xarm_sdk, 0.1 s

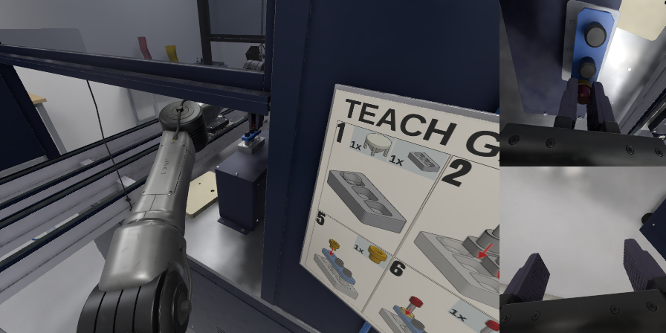R 221 -129 629, 0 0 -100, 0 100 0, 94. L 258 843 1071, -1 1 -100, -81 58 1, 15. Base. Head 85 33. Camera 168 89 1378, 7 84 -54, 100 -9 0
right.set_servo_cartesian([221.3, -129.4, 628.6, 180.0, 0.0, 180.0])
right.set_gripper_position(850)
left.set_servo_cartesian([257.6, 843.1, 1071.1, 179.4, 0.1, -125.8])
left.set_gripper_position(139)
base.move(0.0, 0.0, 0.0)
head.move(84.9, 32.9)

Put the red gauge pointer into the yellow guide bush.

right.set_servo_cartesian([221.3, -129.6, 628.7, 180.0, 0.0, 180.0])
left.set_servo_cartesian([257.6, 842.9, 1070.3, 179.0, -0.1, -125.7])
left.set_gripper_position(420)
